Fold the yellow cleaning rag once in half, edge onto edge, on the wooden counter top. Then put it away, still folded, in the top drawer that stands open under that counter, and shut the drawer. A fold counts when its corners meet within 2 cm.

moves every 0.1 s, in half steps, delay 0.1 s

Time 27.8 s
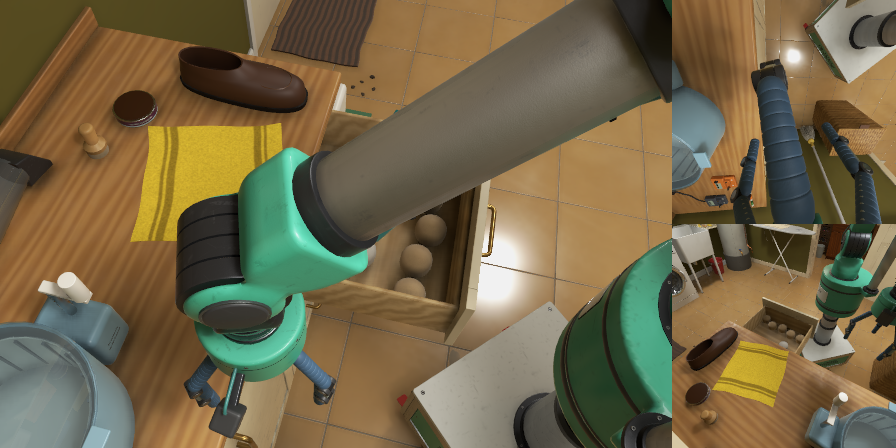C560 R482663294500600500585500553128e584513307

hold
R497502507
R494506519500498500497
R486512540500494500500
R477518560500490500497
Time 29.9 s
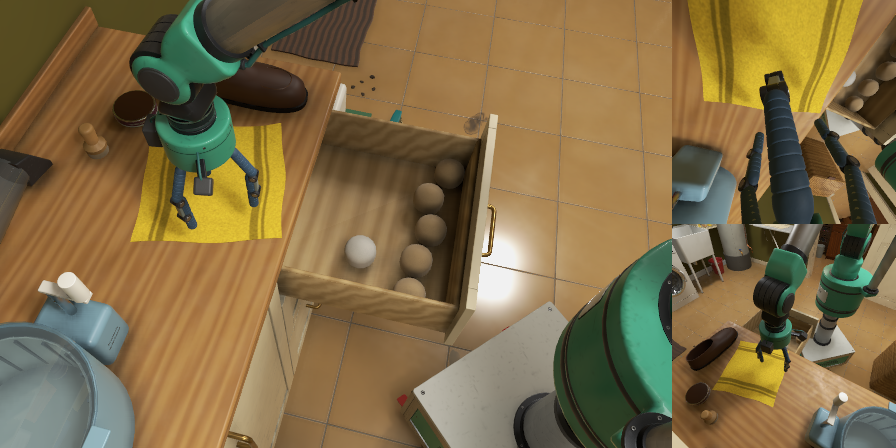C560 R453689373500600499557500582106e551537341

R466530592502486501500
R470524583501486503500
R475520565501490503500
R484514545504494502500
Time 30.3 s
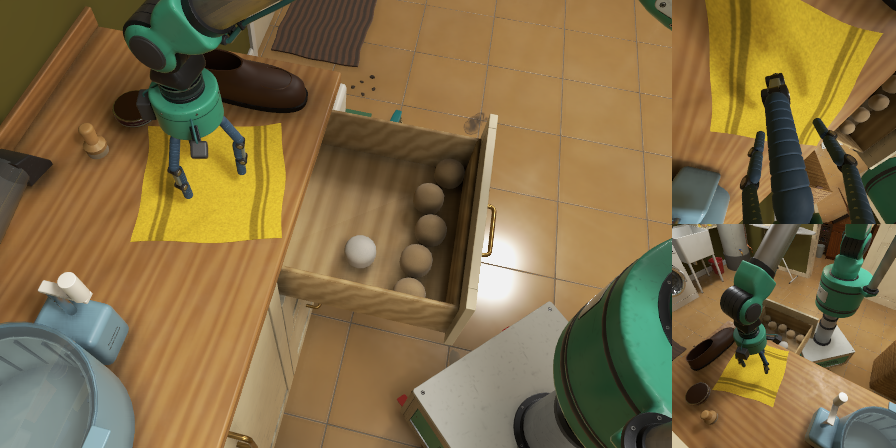C560 R446695391501600499548501588100e544547351

R491506522
R494500508502498501500
hold
hold
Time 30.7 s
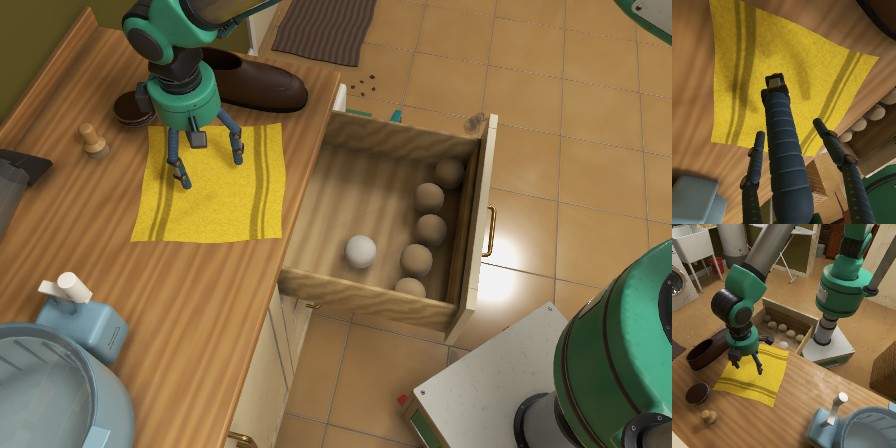C560 R444696396500600500546500589100e542551355

hold
hold
R503512497
R508528492
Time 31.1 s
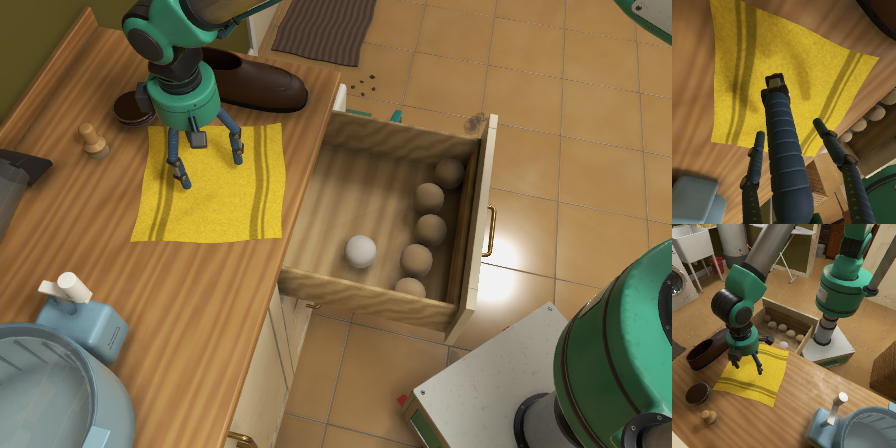C560 R444696396500600500546500589100e542551355

R508542490
R508546490
R508540492
R508528490500502500500
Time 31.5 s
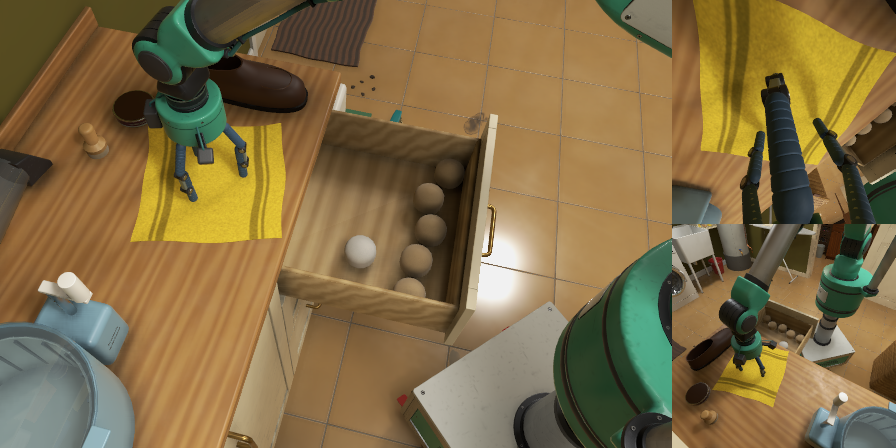C560 R446705394501600500546500589100e540554355

R518512477500510500500
R534508460500518500500
R542508450500522500500
R545508447500522500500
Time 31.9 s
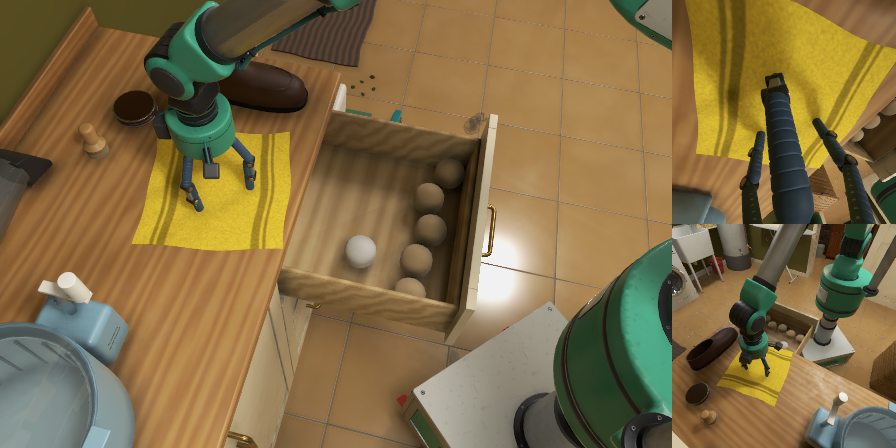C560 R450706389500600500553500585101e541552353

R545508449498522499500
R544506451498522499500
R536492461499516497500
R527476472499510497490
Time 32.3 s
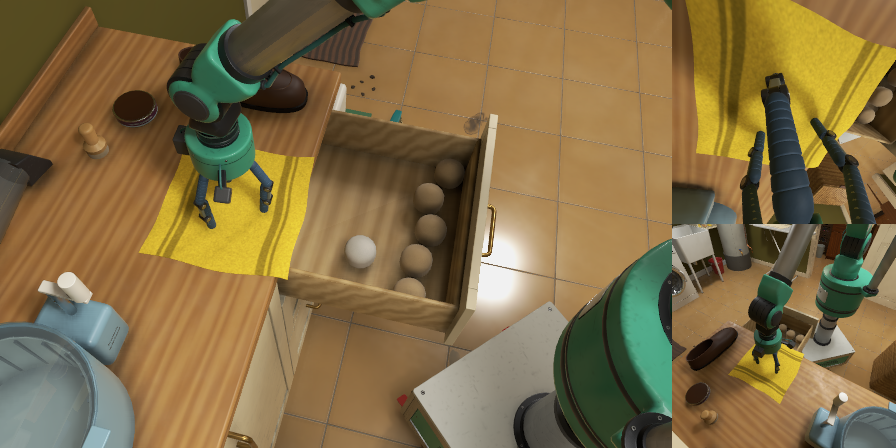C560 R459706379499600500566500575100e546546348

R535452482
R554438485500502500483
R567434484
R570444483499500497491
